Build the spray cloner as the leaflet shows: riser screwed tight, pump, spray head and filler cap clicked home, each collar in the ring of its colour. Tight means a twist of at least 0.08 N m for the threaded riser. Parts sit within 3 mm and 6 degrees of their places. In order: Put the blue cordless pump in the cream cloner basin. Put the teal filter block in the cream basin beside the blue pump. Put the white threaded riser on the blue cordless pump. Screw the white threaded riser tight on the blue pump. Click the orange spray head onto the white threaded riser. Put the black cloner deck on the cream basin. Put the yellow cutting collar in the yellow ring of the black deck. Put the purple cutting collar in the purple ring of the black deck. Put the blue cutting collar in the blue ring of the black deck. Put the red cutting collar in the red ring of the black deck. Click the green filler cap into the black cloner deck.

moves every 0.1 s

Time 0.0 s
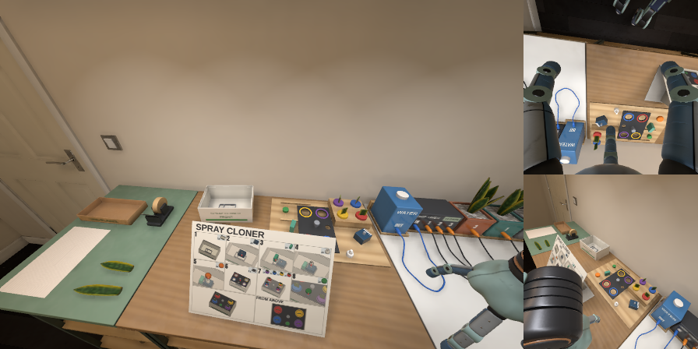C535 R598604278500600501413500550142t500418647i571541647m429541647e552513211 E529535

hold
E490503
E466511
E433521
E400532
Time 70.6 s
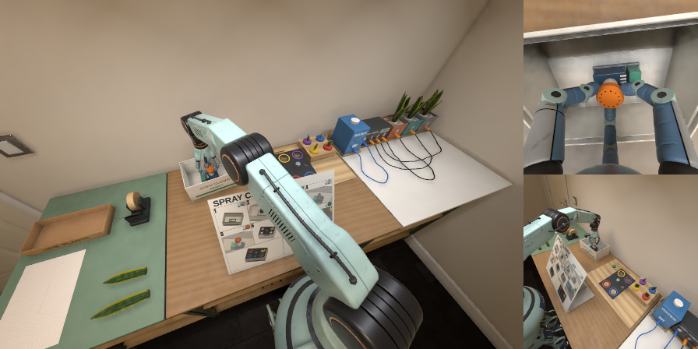C550 R439657389500600501402499520032t500474645i521511644m479511644e492575323 E482550

Rt500516493i483488491m518490491
Rt500508497i491494496m509495496
R500503499t500499500i499500500m500500501
Rt500497500i502501500m498501500
R500502499t500496500i504502500m497502500
R501493500t500494501i507503501m495504500
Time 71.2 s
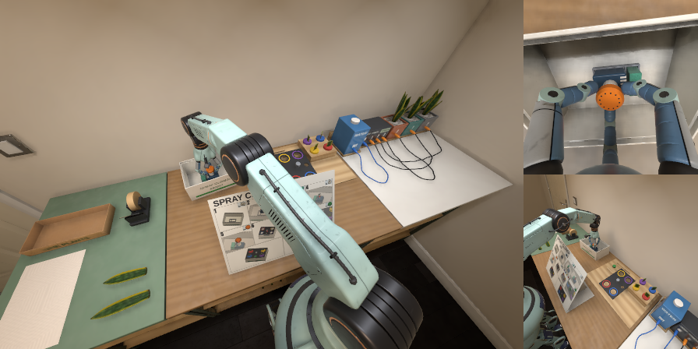C550 R439658388500600501402500520040t500471645i523513644m476513645e493575323 E482550

R503481501t500495501i507504502m493505501
R515472503500499500500t500496501
R533469504500498500500i503502501m497502501
R549473506501498500500
R558483508501497500500t500499500i501501500
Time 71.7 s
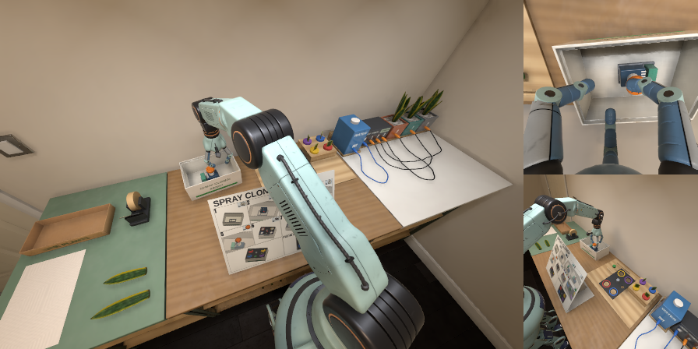C550 R456644391499600502401499517052t500466646i530517646m470517646e501559322 E482550

R562492509500496500500
R562497509500497499500
R562500509501497499500
R564502509501496499500
R565502509501495499500
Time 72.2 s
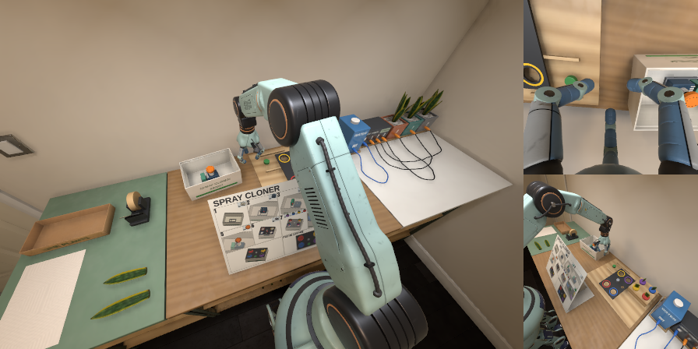C550 R490643396499600504400499510053t500465646i530517646m470517646e519544322 E482550

R564501509501496499500
R564500510501496500500
R562501509501496500500
R561500509501496499500
R563500508501497499500
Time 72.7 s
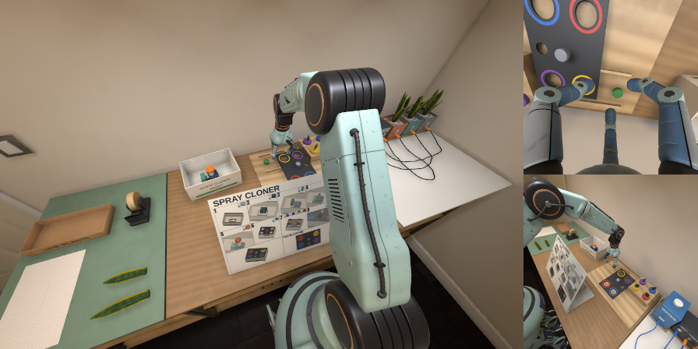C550 R524644401499600505400499502053t500465646i530517646m470517646e535539323 E482550

R562504508501497499500
R559511508501497499500
R544518507
R524521504500499500500
R509516502
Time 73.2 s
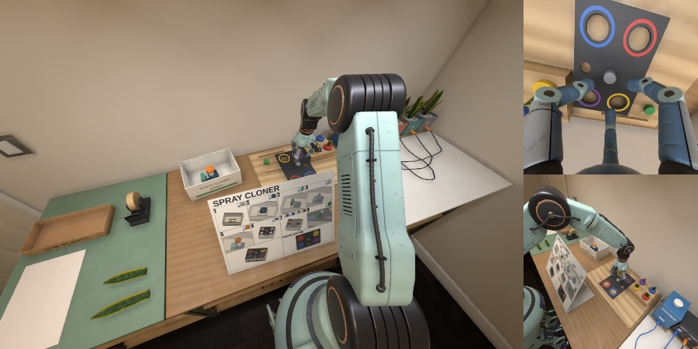C550 R548651404498600506400498498053t500465646i530517646m470517646e547543326 E482550

R503507501
R500501500
hold
hold
R500500500
R500501500t500504500i496498500m504498500
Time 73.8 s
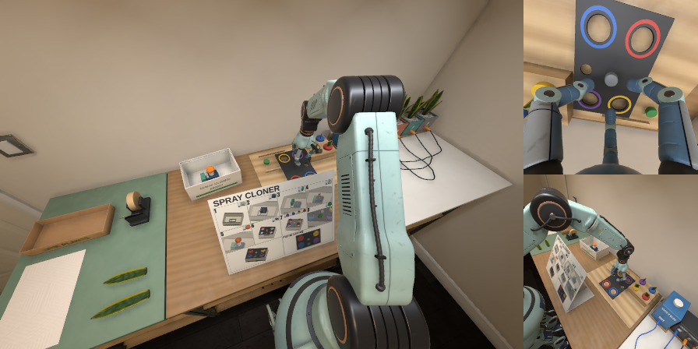C550 R548652404499600506400499498053t500465646i530517646m470517646e548543327 E482550

R500507500
R499514500t500504500
R499523500i497499500m503499500
R499527500500500501500t500508498i490494497m511494497
R500524500t500503499i496498499m504498499
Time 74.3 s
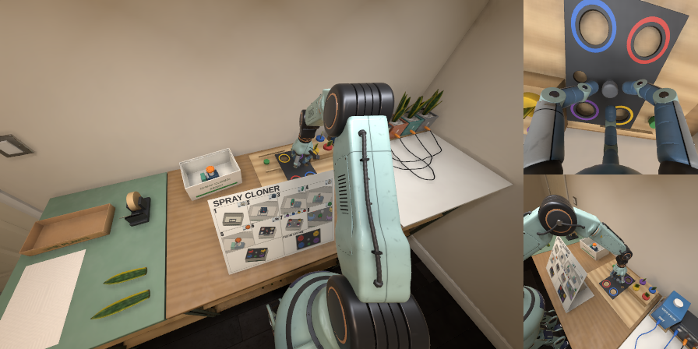C550 R548663404498600506400498498035t500474645i521512645m479512645e548548330 E482550

R500516501501500500500t500509497i490494496m510494496
R500508501t500497502i504502502m495503502
Rt500496502
Ri507504503
hold
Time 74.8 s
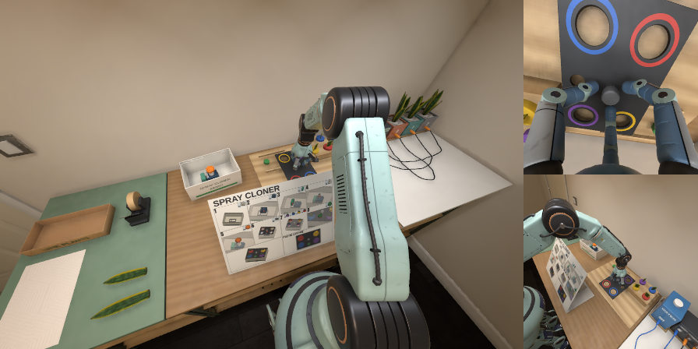C550 R548666405498600507400498498041t500472647i525514647m475514646e548550332 E482550

hold
hold
R499500499
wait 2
Rt500501500i498499500m501499500
Rt500512500i489494500m510494500
R500499501
